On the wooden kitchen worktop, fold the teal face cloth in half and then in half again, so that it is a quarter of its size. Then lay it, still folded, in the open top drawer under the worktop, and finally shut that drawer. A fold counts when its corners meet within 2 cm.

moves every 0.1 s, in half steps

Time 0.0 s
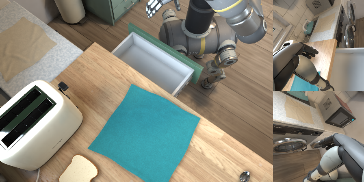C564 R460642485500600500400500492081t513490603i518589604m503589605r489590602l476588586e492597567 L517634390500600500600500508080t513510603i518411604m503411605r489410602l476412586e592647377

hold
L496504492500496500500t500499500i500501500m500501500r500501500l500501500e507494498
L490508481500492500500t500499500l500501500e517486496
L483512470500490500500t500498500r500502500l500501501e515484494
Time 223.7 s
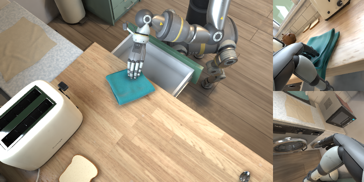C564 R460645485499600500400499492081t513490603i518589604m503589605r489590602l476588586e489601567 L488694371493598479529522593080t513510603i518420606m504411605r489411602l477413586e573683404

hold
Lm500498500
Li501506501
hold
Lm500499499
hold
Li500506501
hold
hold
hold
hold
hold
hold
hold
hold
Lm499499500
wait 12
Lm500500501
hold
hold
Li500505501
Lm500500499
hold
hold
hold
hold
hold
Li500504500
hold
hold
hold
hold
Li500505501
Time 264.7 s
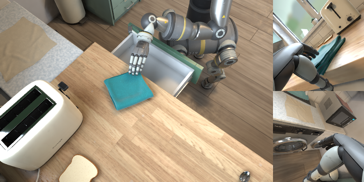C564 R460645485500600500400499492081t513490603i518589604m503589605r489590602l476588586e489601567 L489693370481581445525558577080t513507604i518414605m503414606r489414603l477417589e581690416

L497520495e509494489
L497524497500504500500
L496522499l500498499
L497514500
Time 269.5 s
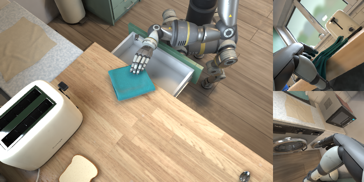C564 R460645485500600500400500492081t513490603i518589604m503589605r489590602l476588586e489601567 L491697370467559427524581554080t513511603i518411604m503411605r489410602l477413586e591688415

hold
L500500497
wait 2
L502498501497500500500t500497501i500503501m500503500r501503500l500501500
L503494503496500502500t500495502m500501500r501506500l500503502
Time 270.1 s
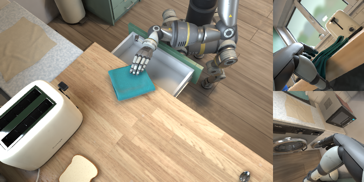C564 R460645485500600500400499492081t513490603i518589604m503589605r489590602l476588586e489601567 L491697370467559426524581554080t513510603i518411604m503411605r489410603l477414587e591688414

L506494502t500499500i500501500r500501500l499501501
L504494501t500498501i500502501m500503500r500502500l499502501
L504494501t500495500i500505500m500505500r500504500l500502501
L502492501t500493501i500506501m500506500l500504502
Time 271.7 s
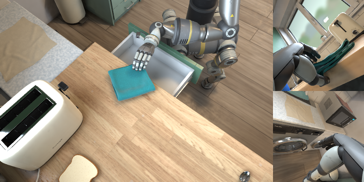C564 R460645485500600500400499492081t513490603i518589604m503589605r489590602l476588586e489601567 L492692371466558425524582553049t513491605i517429606m504430605r490430603l477429592e593687414

Lt500492500i500504500m500503500r500504500l500503500
Lt500501500i500501500m500501500r500500499l500499500
Lt500502500
Lm500499500r500497500
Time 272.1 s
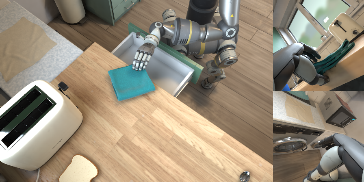C564 R460645485500600500400499492081t513490603i518589604m503589605r489590602l476588586e489601567 L492692371466558425523582553047t513491605i517430606m504431605r490430602l477428592e593687414

hold
hold
L502500504
L502498507
L502496510498502499500
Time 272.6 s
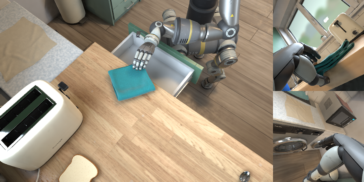C564 R460645485500600500400499492081t513490603i518589604m503589605r489590602l476588586e489601567 L493692372466558426524582553048t513491605i517430606m504431605r490430602l477428592e593688415

L502494510
L504492508500500500500
L502492507
L502490507
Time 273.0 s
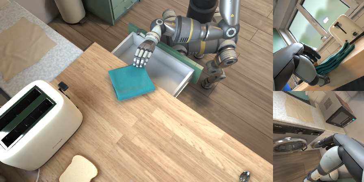C564 R460645485500600500400499492081t513490603i518589604m503589605r489590602l476588586e489601567 L493690374466558425524582552048t513491605i517430606m504431605r490430602l477428592e594688415

L502490504
L502490501e499496492
L498490499
L498490499
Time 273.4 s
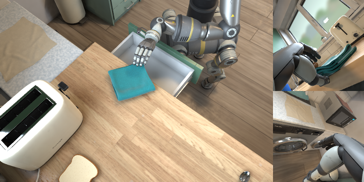C564 R460645485500600500400500492081t513490603i518589604m503589605r489590602l476588586e489601567 L493688374466558426524582552048t513491605i517430606m504431605r490430602l477428592e594687414

L500490500
L502492501
hold
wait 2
Lt500497500i500503500m500502500r500503500l500503500
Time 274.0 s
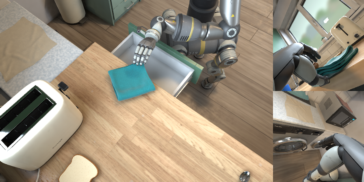C564 R460645485500600500400499492081t513490603i518589604m503589605r489590602l476588586e489601567 L493687374466558425524582552048t513491605i517430606m504431605r490430602l477428592e594687414

L501502498t500496500i500502500m500501500r500506500l500506500
L500502497t500499500i500501500m500501500r500501500l499500500
L500502497t500497500i500503500m500504500r500502500l500501500
L497502497t500498500i500501500m500501500r500503500l500504500
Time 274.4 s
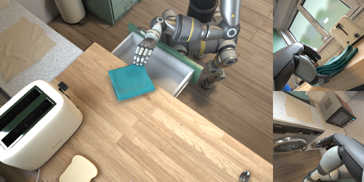C564 R460645485500600500400499492081t513490603i518589604m503589605r489590602l476588586e489601567 L493687374466558426524582552042t513488605i517433606m504433605r490433602l477431592e594687414

L498504496t500493499i500504499m500502499r500505500
L498502496t500499500i500503500m500502500r500501500l500500499
L500500494t500497500i500502500m500502500r500502500l500501500
L497498495t500492499i500504500m500504500r500504500l500504500
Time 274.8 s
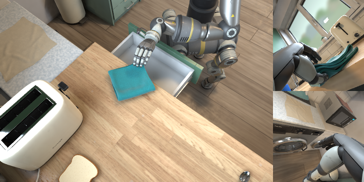C564 R460645485500600500400499492081t513490603i518589604m503589605r489590602l476588586e489601567 L493688373466558425524582552036t513484605i517436605m504436605r490437602l477434592e593687414

L495498493t500501500i501500500m500501500r500499500l499500500
L495498493i500499500l500498500
L498498496i500498500
Lt500502500
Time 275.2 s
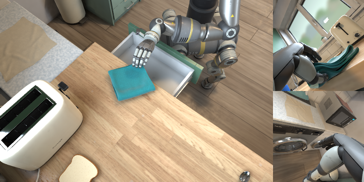C564 R460645485500600500400499492081t513490603i518589604m503589605r489590602l476588586e489601567 L492687372466557425524582552036t513485604i517436605m504436605r490436602l477434592e593687413

hold
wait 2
L500500503m500499500
L503502505t500502500i500499500m500498500r500498500l500499500
L504504508i500498500m500497500l500498500
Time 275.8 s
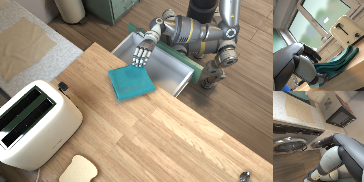C564 R460645485500600500400500492081t513490603i518589604m503589605r489590602l476588586e489601567 L492687372466557425524582552037t513486604i517436605m504436605r490435602l477433592e593687413

L505506509m500498500l500499500
L505508509t500503500i500497500m500497500r500497500l500497500
L504510508t500502500i500498500m500499500r500498500l500499500
L502510504t500505500i500496500m500496500r500495500l500496500
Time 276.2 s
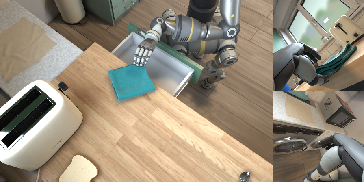C564 R460645485500600500400499492081t513490603i518589604m503589605r489590602l476588586e489601567 L493689374466557425524582552043t512489604i518433605m504433605r490432602l477430592e594687415

L502512501t500501500i500499500m500499500r500499500l500499500
L500514500t500504500i500496500m500496500r500496500l500496500
L498514499t500501500i500499500m500499500r500499500l500499500
L498512496503500500500t500504500i500496500m500496500r500496500l500498500
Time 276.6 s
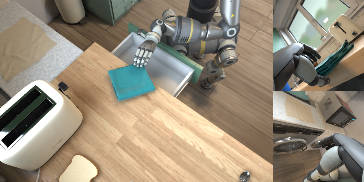C564 R460645485500600500400499492081t513490603i518589604m503589605r489590602l476588586e489601567 L494692374466558425524582552050t512492604i518429605m504429605r490429602l477427592e594688415

L498510496t500501500i500499500m500499500r500499500
L498510493t500504500i500496500m500496500r500496500l500498500
L498512493501498498500t500501500i500499500m500499500r500499500
L496512492t500505500i500496500m500496500r500496500l500496499
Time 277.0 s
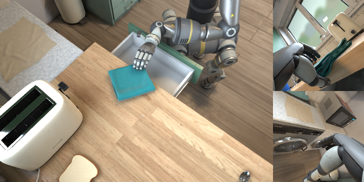C564 R460645485500600500400499492081t513490603i518589604m503589605r489590602l476588586e489601567 L493694373467559426524581554056t512495604i518426605m504426605r490426603l477425592e593688416

L495510493503500500500t500501500i500499500m500499500r500499500l500498499
L497510495t500504500i500496500m500496500r500496500l500496498
L497510495504500498500t500507500i500493500m500493500r500494500l499494497
L497510495t500510500i500490500m500490500r500490500l499491496
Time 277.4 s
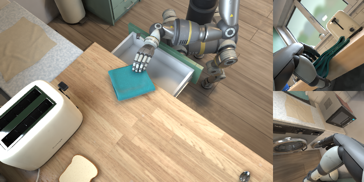C564 R460645485499600500400499492081t513490603i518589604m503589605r489590602l476588586e489601567 L492696372467561427525580555064t512499605i518422606m503422605r490422603l478423591e593688416

L497508495t501511499i500490499m500489500r500491500l500493497e496496492
Li500493499m500492500r500492499l499491496
L500502500l499494497
Ll499495498
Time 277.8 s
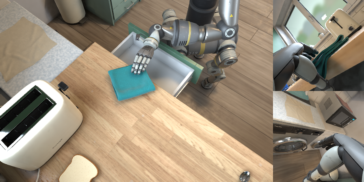C564 R460645485499600500400499492081t513490603i518589604m503589605r489590602l476588586e489601567 L492698371468561428525579556080t513510604i518411604m503411605r490411602l477414587e592688415

Lr500499500
hold
L498500499
L497502497
L494504498498502499500
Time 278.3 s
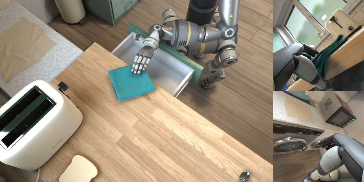C564 R460645485500600500400499492081t513490603i518589604m503589605r489590602l476588586e489601567 L492698371468561428525579556080t513510603i518412605m503411605r490410602l477414587e592688415

L494506498
L495504496
L495504496499500502500
L497506495
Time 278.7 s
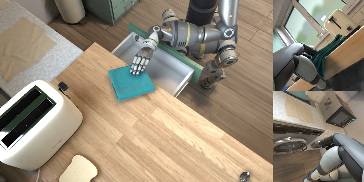C564 R460645485500600500400499492081t513490603i518589604m503589605r489590602l476588586e489601567 L490699370467560427525580555080t513510603i518412605m503411605r490410602l477414587e591688414

L497506495
L498504493
hold
hold
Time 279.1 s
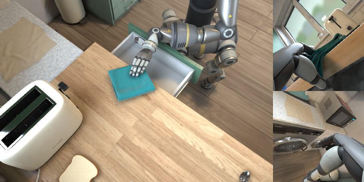C564 R460645485500600500400499492081t513490603i518589604m503589605r489590602l476588586e489601567 L490700369467560427525580555080t513510603i518412605m503411605r490410602l477414587e590688414

hold
L500502500
L500504500
L500504500501500498500
L500504500504500498500
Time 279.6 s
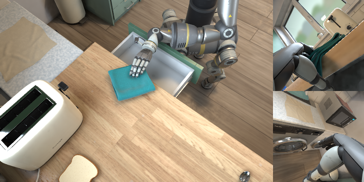C564 R460645485500600500400499492081t513490603i518589604m503589605r489590602l476588586e489601567 L490700369467561428526579555080t513510603i518412605m503411605r490410602l477414587e590688414

L500504500
L499504502503500500500
L500504500
L500504500501500498500i500499500
L500504500501500498500i500499500
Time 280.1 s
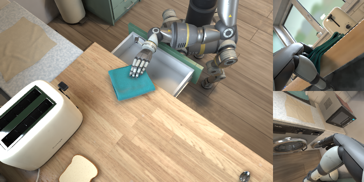C564 R460645485500600500400499492081t513490603i518589604m503589605r489590602l476588586e489601567 L490701369468562429526578556080t513510603i518411604m503410605r490410602l477414587e590688415

Li500499500
hold
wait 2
L500498500
L502492501i500502501
